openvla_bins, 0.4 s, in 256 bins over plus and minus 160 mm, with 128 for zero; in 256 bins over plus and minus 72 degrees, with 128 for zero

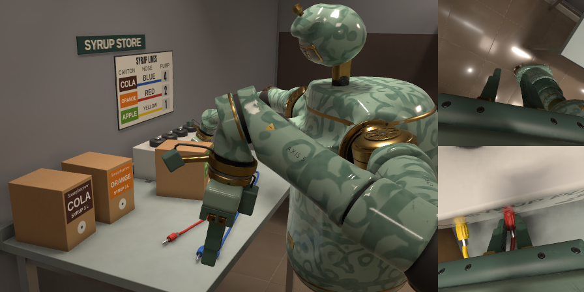R -118 63 1763, -43 80 42, 41 -24 88, 16. L -10 156 639, -20 93 31, 17 -28 94, 35. Base. Camera 1460, 1 -96 -28

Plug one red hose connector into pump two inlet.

128 128 129 128 128 128 61 128 128 128 128 128 128 82 128 128 128
